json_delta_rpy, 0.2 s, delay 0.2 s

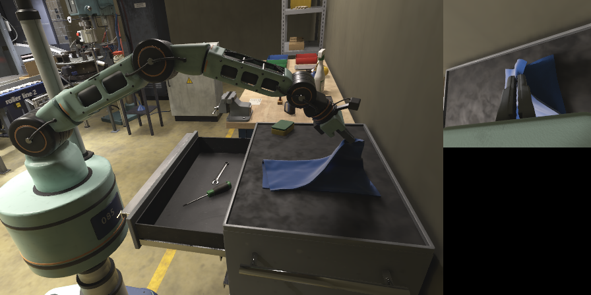R 909 173 1083, 67 16 -72, 2 -98 -21, 3. Camera 734 -581 1452, -25 86 -46, 97 24 -8

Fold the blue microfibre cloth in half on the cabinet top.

{"arm": {"position": {"x": 8.2, "y": -12.2, "z": -22.1}, "rotation": {"roll": 1.6, "pitch": -0.4, "yaw": -0.3}, "grip": 0.03}}
